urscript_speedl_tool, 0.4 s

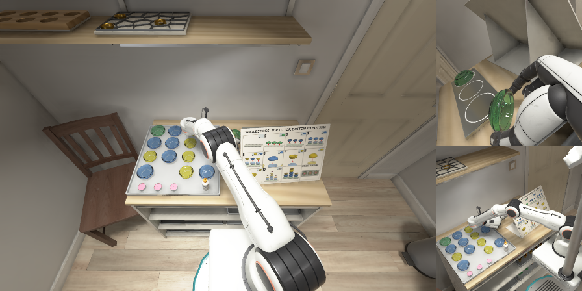R 107 777 714, 64 54 54, 64 0 -77, 59, tips 21 12 177, 21 120 178, 9 64 89, -14 61 80, -31 59 72. Base. Head 0 50. Camera 828, 0 77 64, 100 0 0

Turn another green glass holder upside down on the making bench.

speedl(in_tool([-0.018, 0.000, -0.019, -0.01, -0.01, -0.02]), a=5)
rq_move(173)
set_thumb([0.000, 0.000, 0.000])
set_index([0.000, 0.000, 0.000])
set_middle([0.000, 0.000, 0.000])
set_ring([0.000, 0.000, 0.000])
set_little([0.000, 0.000, 0.000])
set_base([0.000, 0.000, 0.000])
set_head([0.00, 0.00])
